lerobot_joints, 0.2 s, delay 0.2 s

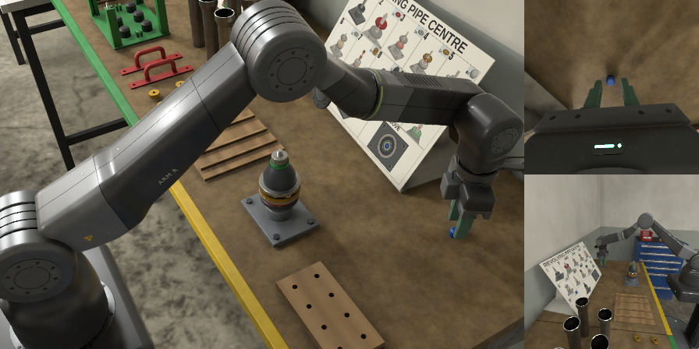R joints 9 65 45 0 70 21, 735 -175 34, 0 0 -100, -51 -86 0, 33. Torso joints 480. Base. Camera 114 -599 809, 34 64 -69, 87 -48 -2
{"j1.pos": 9.2, "j2.pos": 65.0, "j3.pos": 44.7, "j4.pos": -0.1, "j5.pos": 70.0, "j6.pos": 21.4, "grip.pos": 30, "t1.pos": 480.0, "forward.pos": 0.0, "left.pos": 0.0, "turn_left.pos": 0.0}

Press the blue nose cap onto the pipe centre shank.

{"j1.pos": 9.0, "j2.pos": 66.1, "j3.pos": 44.6, "j4.pos": 0.0, "j5.pos": 69.0, "j6.pos": 21.0, "grip.pos": 28, "t1.pos": 480.0, "forward.pos": -0.1, "left.pos": 0.1, "turn_left.pos": 0.0}
